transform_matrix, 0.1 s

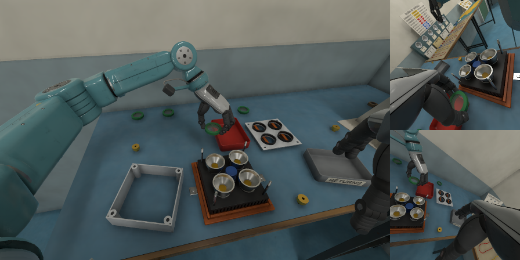R 399 -93 250, 0 0 -100, 100 0 0, 96, tips 15 -12 123, 21 106 124, 4 106 125. L 567 164 111, 0 0 -100, -11 99 0, 46, tips 15 -14 124, 21 -75 125, 4 -76 125. Base. Camera 200 39 440, 67 35 -66, 46 -89 0
right matrix: 0.000 1.000 -0.001 0.399 1.000 0.000 0.000 -0.093 0.000 -0.001 -1.000 0.250; gripper: 0.096; thumb: 0.015 -0.012 0.123; index: 0.021 0.106 0.124; middle: 0.004 0.106 0.125
left matrix: -0.994 -0.109 0.002 0.567 -0.109 0.994 0.005 0.164 -0.003 0.004 -1.000 0.111; gripper: 0.046; thumb: 0.015 -0.014 0.124; index: 0.021 -0.075 0.125; middle: 0.004 -0.076 0.125
base: 0.000 0.000 0.000

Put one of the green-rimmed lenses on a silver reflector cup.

right matrix: 0.000 1.000 0.000 0.399 1.000 0.000 0.000 -0.093 0.000 0.000 -1.000 0.250
left matrix: -0.994 -0.105 -0.002 0.543 -0.105 0.994 -0.001 0.117 0.002 -0.001 -1.000 0.132; gripper: 0.032; thumb: 0.015 -0.026 0.122; index: 0.021 -0.068 0.124; middle: 0.004 -0.071 0.124
